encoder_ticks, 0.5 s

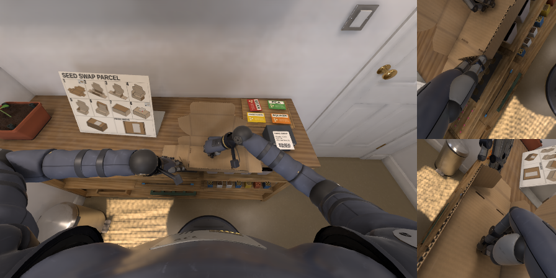R joints 29 26 -52 99 55 -62 -37, 450 -17 836, 12 0 -99, 12 99 1, 0, tips 11 46 123, 21 45 124, 4 52 125, -13 51 122, -28 53 110. L joints 58 54 -97 134 38 -78 61, 318 174 874, -30 24 -92, -85 37 38, 27, tips 55 -104 74, 27 -141 99, 4 -151 105, -18 -145 97, -40 -123 85. Torso joints 767. Base. Head 0 56. Camera 119 0 1467, 56 0 -83, 0 -100 0
2377,2343,1454,3179,2670,1339,1622,0,11,46,123,21,45,124,4,52,125,-13,51,122,-28,53,110,2713,2659,948,3570,2483,1161,2741,27,55,-104,74,27,-141,99,4,-151,105,-18,-145,97,-40,-123,85,767,0,0,2048,2049,2684

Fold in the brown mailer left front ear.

2373,2341,1449,3161,2673,1343,1612,0,16,59,118,20,42,122,5,46,123,-13,51,122,-28,53,110,2732,2663,955,3545,2519,1197,2671,29,55,-104,74,26,-146,94,4,-154,101,-18,-145,97,-40,-123,85,767,0,0,2048,2049,2684
